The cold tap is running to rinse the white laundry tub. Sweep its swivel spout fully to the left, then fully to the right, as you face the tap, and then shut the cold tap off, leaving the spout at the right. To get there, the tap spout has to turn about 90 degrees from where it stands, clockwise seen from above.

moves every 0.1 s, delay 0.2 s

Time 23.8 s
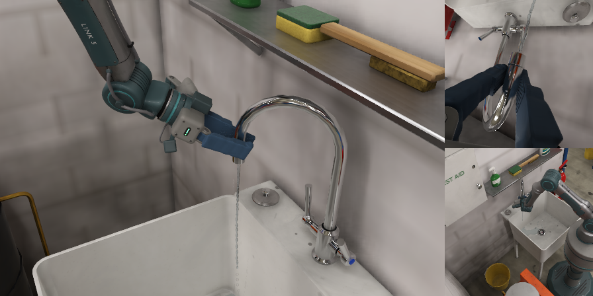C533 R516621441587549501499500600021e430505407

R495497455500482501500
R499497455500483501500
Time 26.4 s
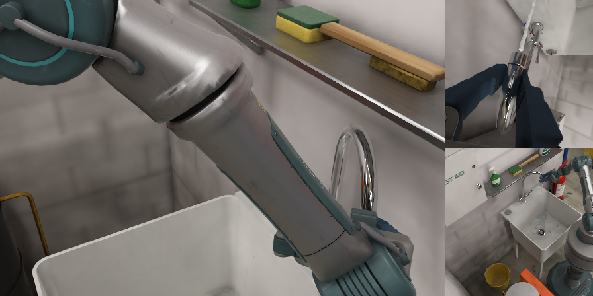C533 R553621384526549584404501529022e471521336

R501498498
hold
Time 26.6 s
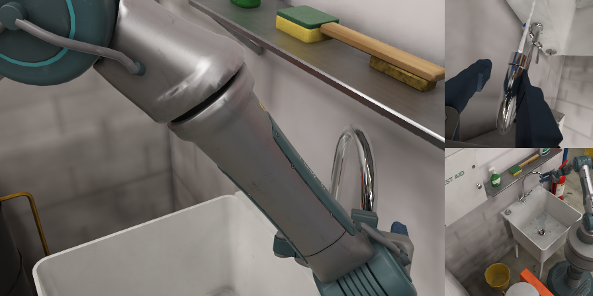C533 R553621384525549584404501528048e471521336

hold
R498498494
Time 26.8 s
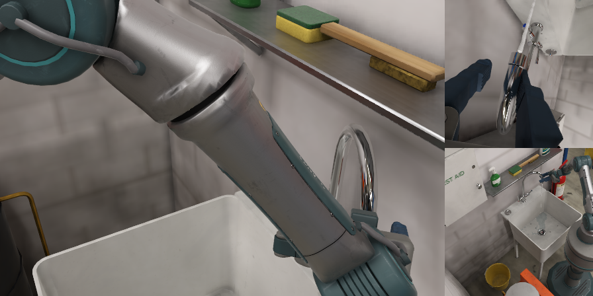C533 R553621384525549583404501528048e471521336

R494498488
R487500477501503499500
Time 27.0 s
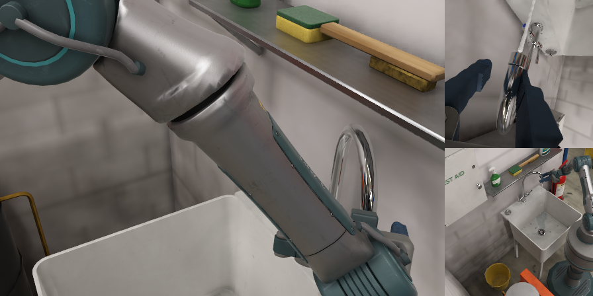C533 R553621384525549583404501528048e471521336

R479501471502506499500
R472506472503511498500
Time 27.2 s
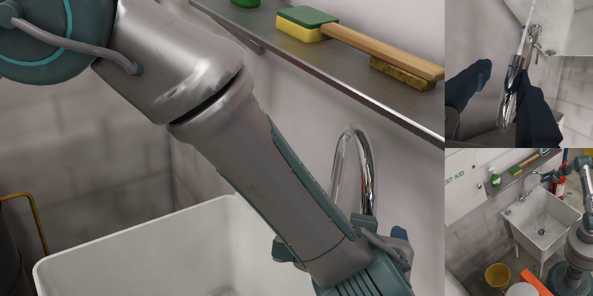C533 R552621381526549583404501529048e470520335

R469511481503516497489
R470518493503518497500
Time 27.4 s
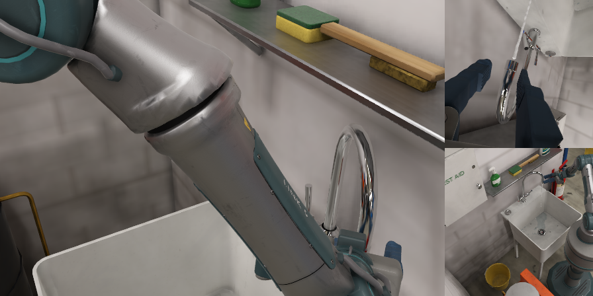C533 R548622376530547583406501533048e469518331

R474521503504518497464
R480525513504518497500
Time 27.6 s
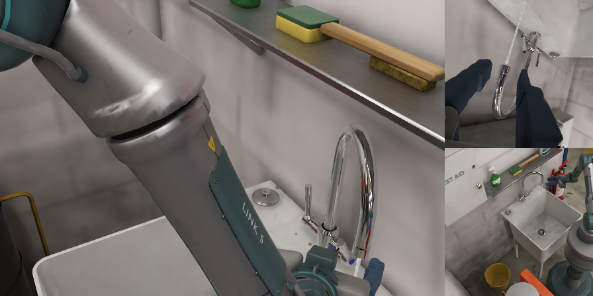C533 R541625371543544579412503547042e466515329

R486527520504519497478
R493528526504519496500
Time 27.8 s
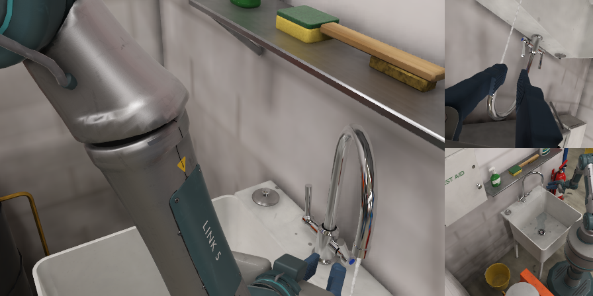C533 R537628372551541575417503555022e467515329

R498528529504519496500
R505527531504519496500
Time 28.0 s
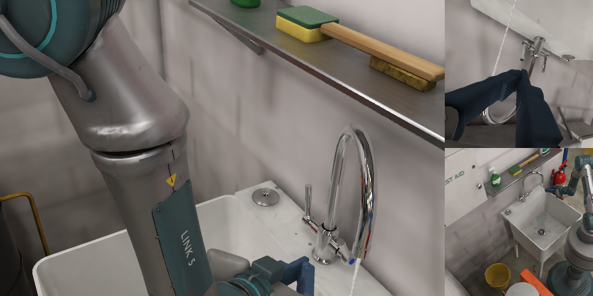C533 R534634376562538569425503566000e469518334

R512525531504519496500
R519521530504520496500
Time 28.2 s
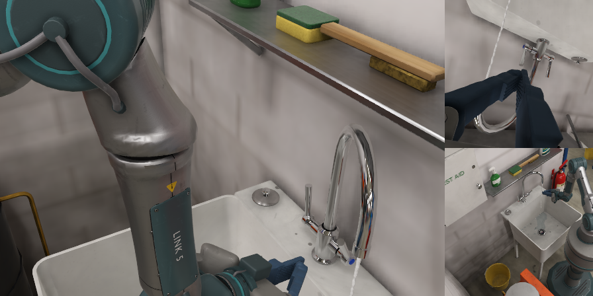C533 R534642383574534558437503578000e473525343

R523516528504519497500
R525510525504514497500
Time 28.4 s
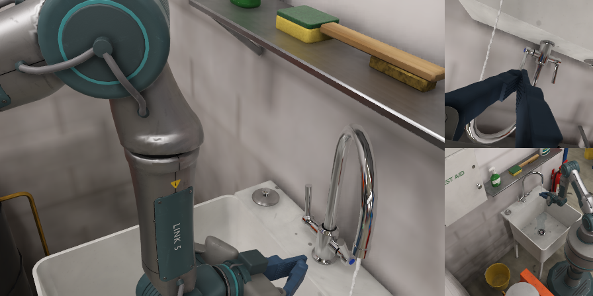C533 R537648389582530549448502586000e476532354

R524505521503508498500
R518500514
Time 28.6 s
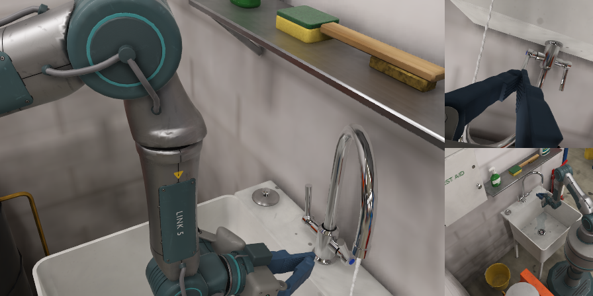C533 R542651395588527539460501591000e476539365

R511497508500501500500
R505497503
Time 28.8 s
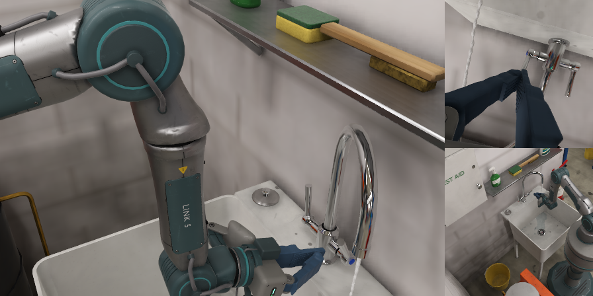C533 R546653398590526536463500593000e475542371

hold
hold
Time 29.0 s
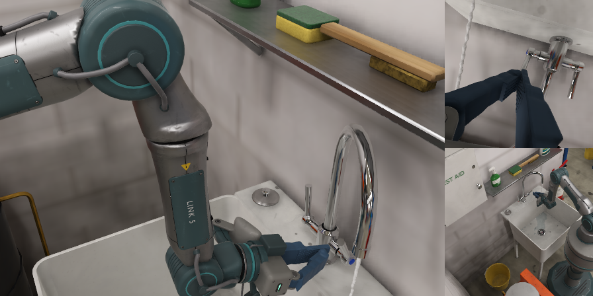C533 R549652400590526535464500593000e475543373

hold
hold
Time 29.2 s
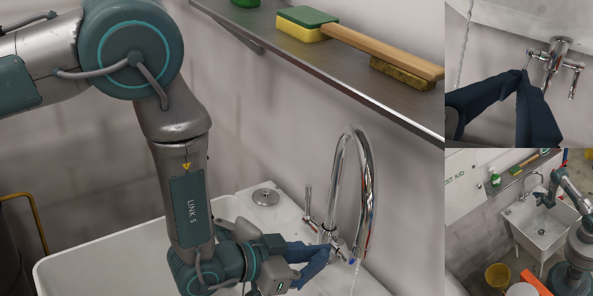C533 R549653400590526535464500593000e475543373

R499497500
hold
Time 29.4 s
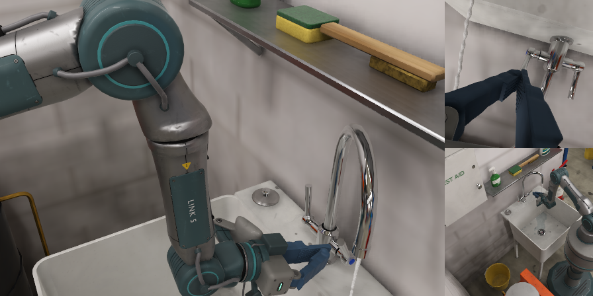C533 R549653400590526535464500593000e475543373

R498497500
hold
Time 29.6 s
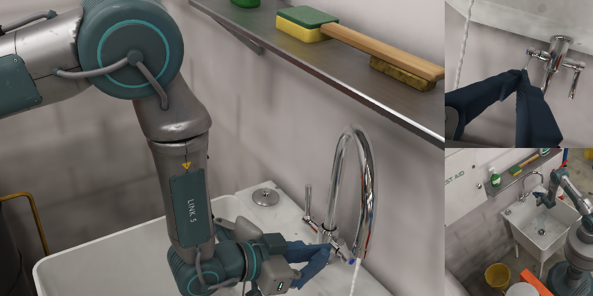C533 R549652400590526535464500593000e475543373

R499498500
hold
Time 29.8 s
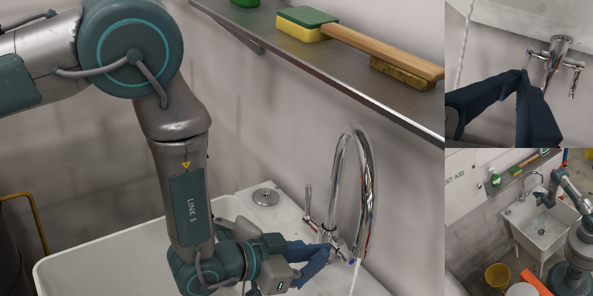C533 R549652400590526535464500593000e475542373

hold
R502497502
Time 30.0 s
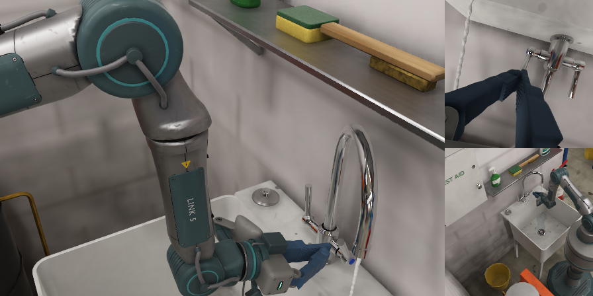C533 R549652400590526535464500593000e475542373

R505496504
R509494506
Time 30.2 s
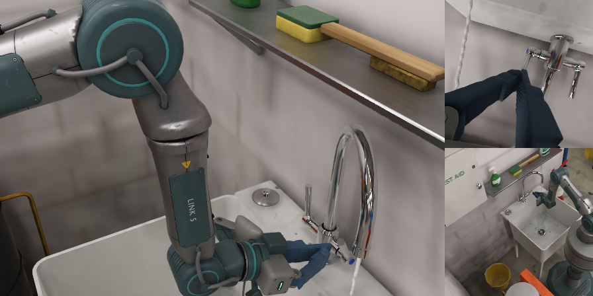C533 R549652400590526535464500593000e475542373

R512492507
R514490508
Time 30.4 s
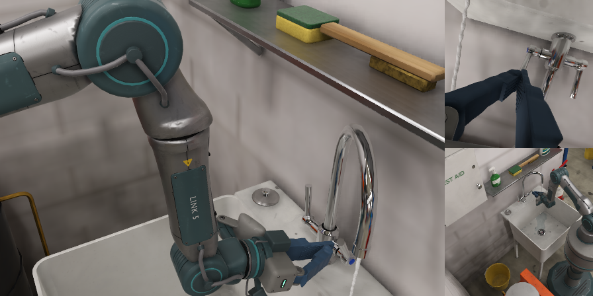C533 R551651401590526535464500593000e475542373

R515491509
R516492510
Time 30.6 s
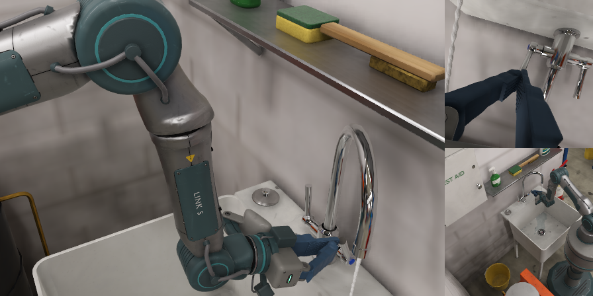C533 R554650402590526535464500593000e474541374

R515494510
R515496509
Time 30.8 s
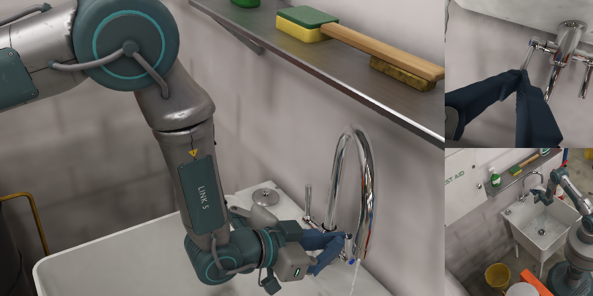C533 R557648404590526535464500593000e474541374

R513497508
R508498505
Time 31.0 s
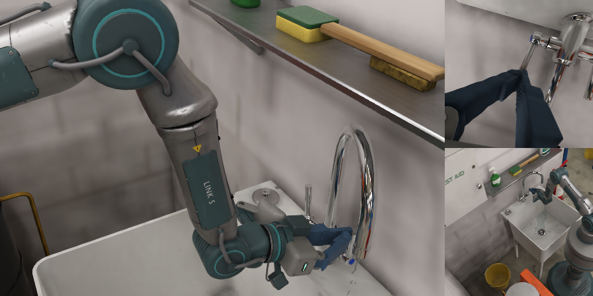C533 R560647406590526535464500593000e474540375

R506499504
hold
